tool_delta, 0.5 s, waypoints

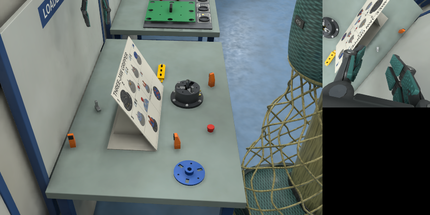R -229 508 1113, 2 99 -10, -95 -2 -32, 56. Base. Camera 944, 0 63 77, 100 0 0

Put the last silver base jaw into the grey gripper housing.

R440535579503489474500 B500500500
